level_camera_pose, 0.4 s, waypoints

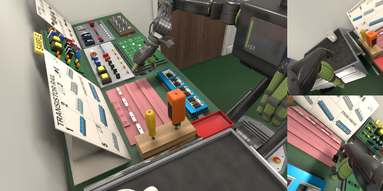R -52 582 777, 0 100 0, -92 0 -40, 24, tips 16 20 106, 17 73 107, 7 45 64, -10 42 58, -22 41 52. L 243 307 294, 0 100 0, 87 0 49, 96, tips 15 12 123, 21 -106 124, 4 -106 125, -13 -107 122, -28 -104 102. Base. Camera 1431, -7 68 73, 100 10 0
R487646444500600500408500460024t500500500i500500500m500500500r500500500l500500500 L561577323500600500587500549096t500500500i500500500m500500500r500500500l500500500 B500500500

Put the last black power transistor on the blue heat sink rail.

R507644450500600500409500460009t500503499i500496499 L561577324
